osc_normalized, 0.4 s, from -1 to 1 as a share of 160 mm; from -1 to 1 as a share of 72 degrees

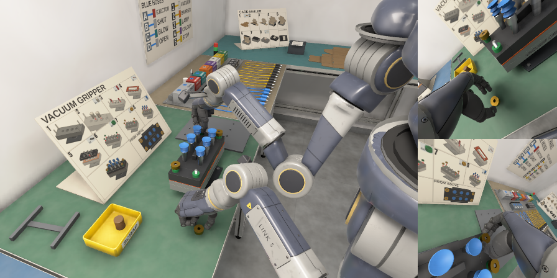R 512 -274 937, 1 0 -100, 74 -67 1, 18, tips 15 30 124, 24 62 125, 6 64 125, -10 42 56, -22 42 51. L 389 13 843, 0 0 -100, -100 0 0, 36, tips 16 -21 124, 24 -72 126, 6 -73 125, -10 -40 66, -21 -39 60. Base. Camera 194 401 1411, 32 -75 -57, -92 -40 0

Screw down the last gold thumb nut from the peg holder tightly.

[0.000, 0.000, 0.000, 0.000, 0.000, 0.000, 0.48, -0.015, -0.126, 0.034, 0.010, 0.087, 0.021, 0.000, 0.085, 0.024, 0.001, -0.006, 0.001, 0.000, 0.000, 0.000, 0.000, 0.000, 0.000, 0.000, 0.000, 0.000, 0.24, 0.000, 0.000, 0.000, 0.000, 0.000, 0.000, 0.000, 0.000, 0.000, 0.000, 0.000, 0.000, 0.000, 0.000, 0.000, 0.000, 0.000, 0.000]
